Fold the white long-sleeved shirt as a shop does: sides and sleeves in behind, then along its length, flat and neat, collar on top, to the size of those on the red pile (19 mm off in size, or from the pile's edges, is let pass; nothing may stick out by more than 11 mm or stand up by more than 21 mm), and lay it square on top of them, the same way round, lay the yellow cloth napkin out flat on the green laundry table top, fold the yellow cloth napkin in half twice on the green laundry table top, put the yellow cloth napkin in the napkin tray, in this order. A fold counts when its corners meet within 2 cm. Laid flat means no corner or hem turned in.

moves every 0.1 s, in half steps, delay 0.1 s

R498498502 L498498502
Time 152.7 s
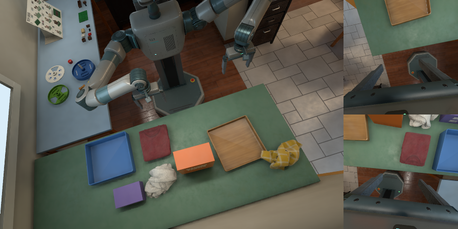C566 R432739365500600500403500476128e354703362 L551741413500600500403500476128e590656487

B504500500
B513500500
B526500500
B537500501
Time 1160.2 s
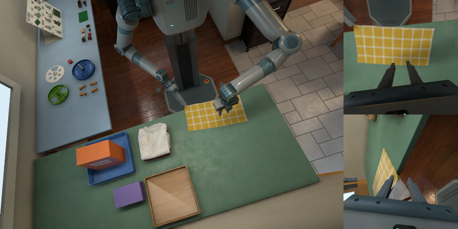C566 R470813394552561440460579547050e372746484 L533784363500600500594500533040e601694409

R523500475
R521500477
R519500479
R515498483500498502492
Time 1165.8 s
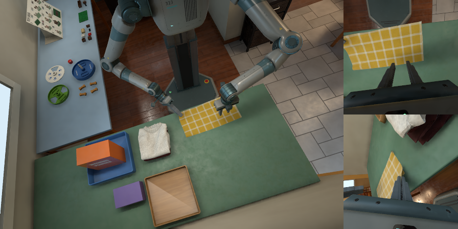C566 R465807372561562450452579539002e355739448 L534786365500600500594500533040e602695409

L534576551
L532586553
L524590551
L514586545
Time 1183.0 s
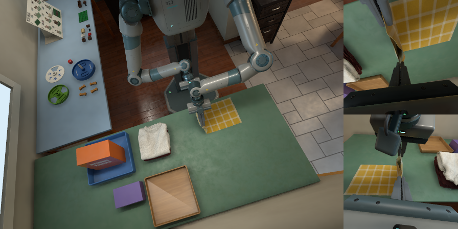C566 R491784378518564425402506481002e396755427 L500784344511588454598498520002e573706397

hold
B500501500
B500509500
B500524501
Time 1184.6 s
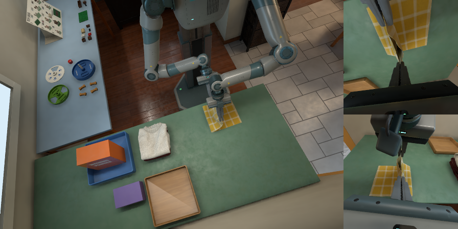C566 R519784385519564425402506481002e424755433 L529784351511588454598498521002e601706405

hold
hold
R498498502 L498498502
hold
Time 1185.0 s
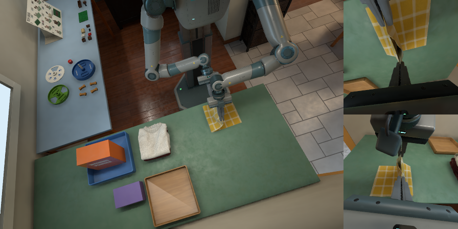C566 R520784385518564425402506481002e424755433 L530784351511588454598498521002e601706405

hold
R500494502500500504500 L502496502498500502500
R498488502498498506500 L502490504498498504500
R498478504498496512500 L500482504496498510500
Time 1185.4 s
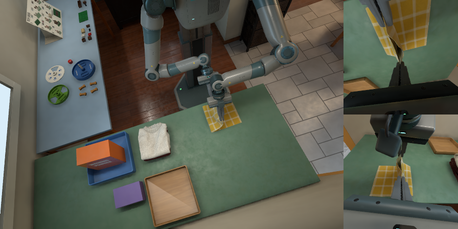C566 R520784385518564425402505481002e424755433 L530784352511588454598499521002e601706405

R500470504495494518500 L500474504493496514500
R500464502495494522500 L500468504489496518500
R500464502495496526500 L500464504489496520500
R502464500495498528500e550506492 L502464504489496522500
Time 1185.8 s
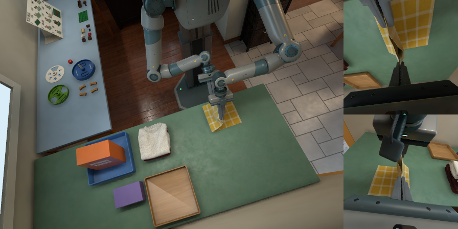C566 R520779385514564424403494477002e428755431 L529779352505587450597508523002e606706407

R504464500493500528500e556512508 L504464504491498526500
R504472502495500524500e547514520 L504472502491500522500
R502482502495500518500 L504480502493500516500
R500490502e520508513
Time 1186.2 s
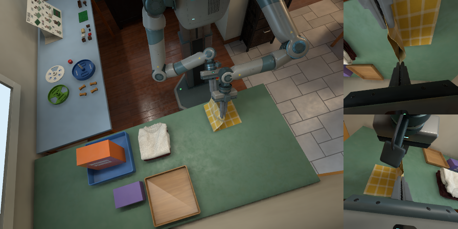C566 R520773385505563423405479477002e436757432 L530774352494584446595522523002e614706411

L500494500498500504500
hold
hold
hold
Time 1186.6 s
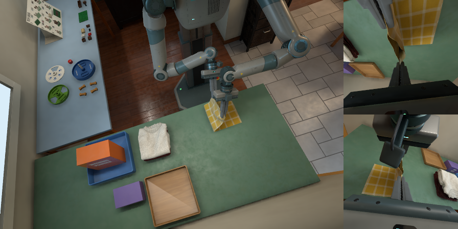C566 R520773384503563422406476477002e438758433 L530773352492583445594525523002e616706413

hold
hold
R500498502
L498498502
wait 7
R502500502500498504500e506502506 L504500502500498504500
R508502504500496508500e514504513 L508504502500498506500
R516508507501492516500e527508523 L518508507502496512500
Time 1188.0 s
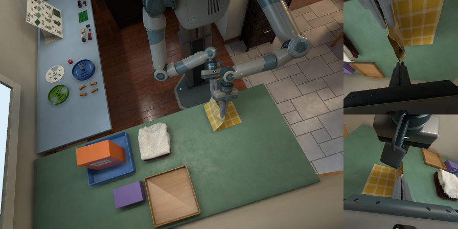C566 R520773385503563422406475477002e438758434 L530773352491583445594525523002e616706413

R524512509501490522500e537510529 L524512509501494518500
R530516511501486528500e543512536 L530516511501492522500
R530518513501486530500e545510538 L532520513501490524500
R530520513503484530500e545510538 L530520513501490524500
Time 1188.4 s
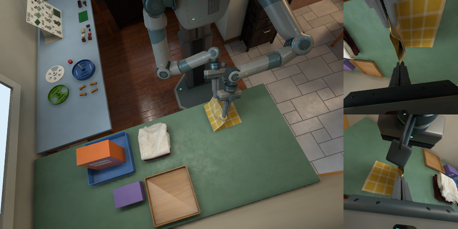C566 R524775385500563423411465471002e444759439 L534775353486582445590533526002e622708418

R530520511503484530500e545508538 L530520513501490524500
R530522511503484528500e545506538 L530522509501492524500
R530524509503486526500e545504540 L530524509501492522500
R528524507501486526500e543504540 L528524509501492522500
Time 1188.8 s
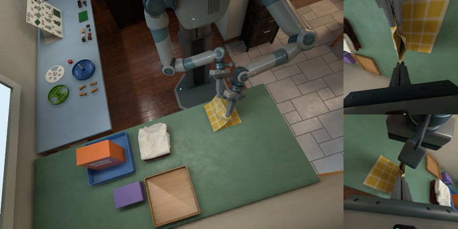C566 R529779387495564423422450463002e452761446 L539779355477580445583546532002e630711428

R526526507501486526500e541504540 L526522509501492522500
R524524507501486526500e539502539 L526524507501492522500
R522526509503486526500e539500539 L524526509503492522500
R520528509503486526500e537498537 L522528509501492520500
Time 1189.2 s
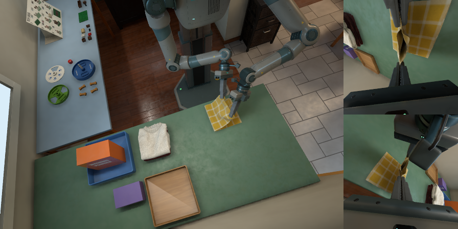C566 R535783388491564423434439456002e459762453 L544784356469577444574556536002e636713436

R520530507503486524500 L522528509501492520500
R520532509501488524500 L518528509501492520500
R520530507501488522500 L518530509501492518500
R520530507501488522500 L516530509501492518500
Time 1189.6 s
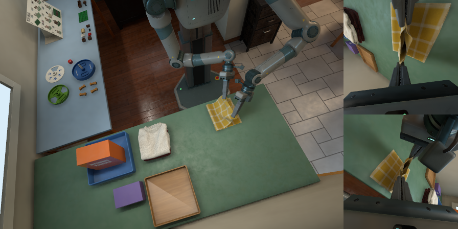C566 R539789389487563424448430451002e465761457 L548789357463574444565564541002e639716443

R518530507503488520500 L514528507501494516500
R514524507503490516500 L512524506501494514500
R508516504502494512500 L510516504500496510500
hold
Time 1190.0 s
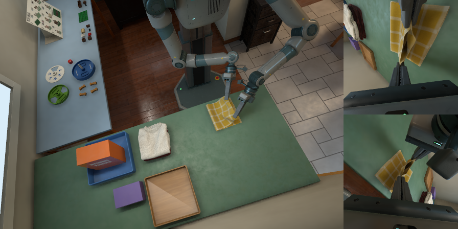C566 R542794390484562423461425447002e469761456 L551794358458570443556570544002e641718449

R500502502 L500502502
hold
hold
hold
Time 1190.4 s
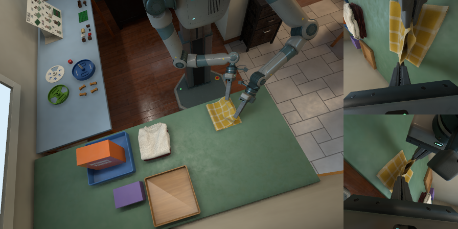C566 R543795390484562423464424446002e470760456 L552795359456569442554571544002e641719450

hold
hold
hold
hold
L496496500
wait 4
R494494500500500498500 L496496500500500498500
R490490498500502494500 L492492498500502496500
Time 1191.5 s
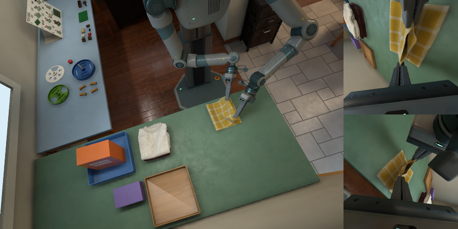C566 R543795390484562423464424446002e470760456 L552795358456569442554571544002e641719450

R482486497500504490500 L484486497500504492500
R476482495499506486500 L476480495500506488500
R472478493499508482500 L472476495499506484500
R470476493499510480500 L472474493499506482500
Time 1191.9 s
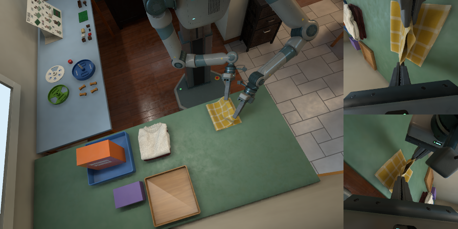C566 R541793390485563424459426447002e467761456 L550793358458571443558569543002e640718447

R470474493499510480500 L470472495499506482500
R468476493499510480500 L470470495499506484500
R468474493497510480500 L470472495499506484500
R468474495497510480500 L470476497499506484500
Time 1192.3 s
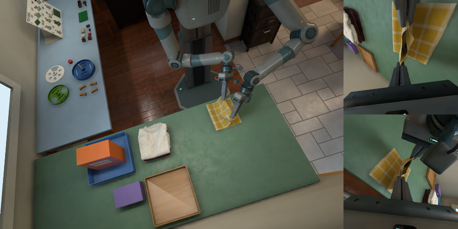C566 R536789388489564424447431450002e462762458 L545789356463574444566563540002e637717441

R468476495497510482500 L470476495499506484500
R468476493499510482500 L470478495499506484500
R468476493499510482500 L470478493499506486500
R468478493499510482500e470502501 L470478491501506486500
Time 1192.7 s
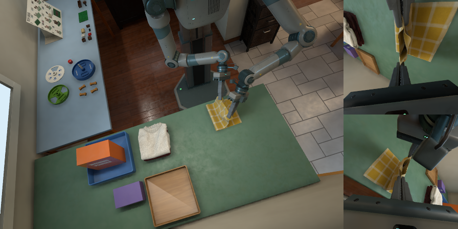C566 R531785387492564424437438454002e456762460 L541785355469577444573557537002e633715435

R474482495499508486500 L476482493500504488500
R482488497498506490500 L482484495500504492500
L490492500
R496496500
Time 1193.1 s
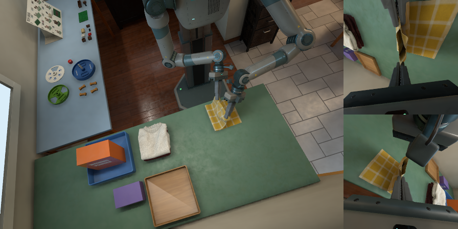C566 R526782386494565424429444457002e452762460 L536782354472579445578551535002e629714429

hold
hold
R498498502
hold
hold
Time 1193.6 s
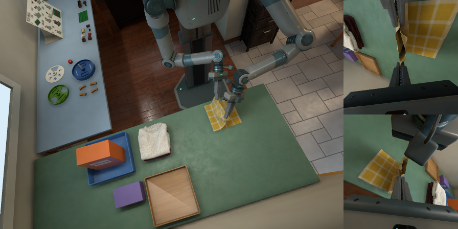C566 R526782386494565424429444458002e452762460 L536782354472579445579551534002e629713428

hold
R502500502500498502500 L502500502
R506504504500498504500 L506504504500498504500
R512510506502494510500 L510510504500496508500
R518516509501492514500 L514516507500494512500
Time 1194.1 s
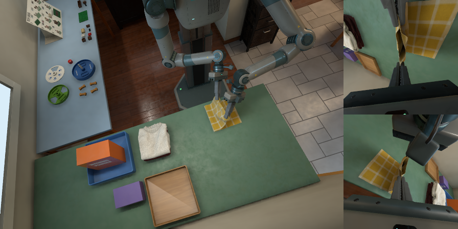C566 R526782386494565424430443457002e452762460 L537782354472579445578552535002e629713429

R522520509501490518500 L520520507499494514500
R524522509501490520500 L524522509499494516500
R522522507501490520500 L524522509499494516500
R522522509503490518500 L524522509499494516500
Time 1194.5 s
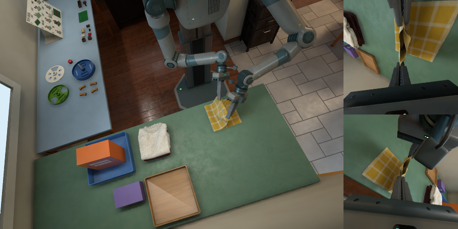C566 R530786387491564424439436453002e456762459 L540786355467576444572558538002e632716434

R522522509503490518500 L524520509499494516500
R522522511501490518500 L524522509501494516500
R524522509501490518500 L522520507501494516500
R524522509501490518500 L522522507501494514500
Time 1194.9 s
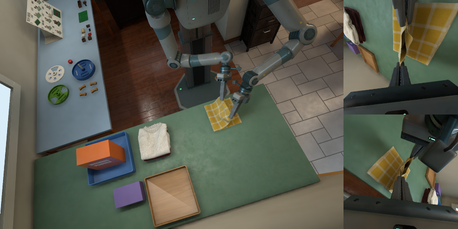C566 R535790388488564424450430449002e460762458 L545790356462573443564565540002e636718441

R522522509501490518500 L522524507501494514500
R520520509501490516500 L520524507501494514500
R516516509501492514500 L518520507500496510500
R510512506502496510500 L510512504500496508500
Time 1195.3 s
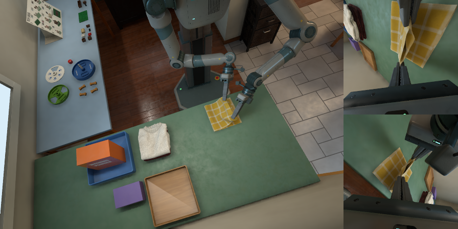C566 R539794390486563423461425446002e465761457 L549795357458570443557570543002e639719446

hold
R500502502 L500502502
hold
hold
hold
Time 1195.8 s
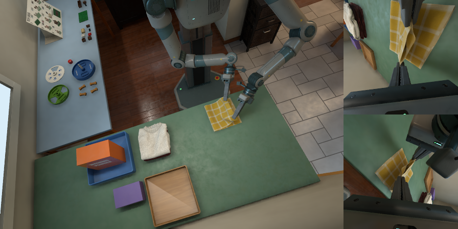C566 R540796390484563424464424445002e467761456 L550796358457569442555571544002e639720449

Re497498478
Re494496454
Re492494436
Re495492428
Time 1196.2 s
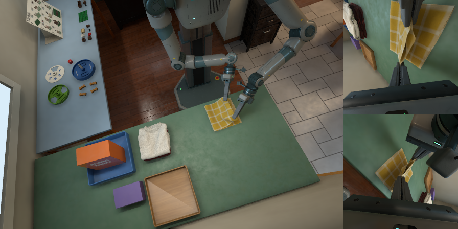C566 R540795390485562423464424446002e466761453 L550796358457569442555571544002e639720449

R498500502502500500500e497488428
R500500502502498502500e500488438 L500498500
R500504502e506488454 L502502502500500502500
R504510504502498506500 L506508504500498504500
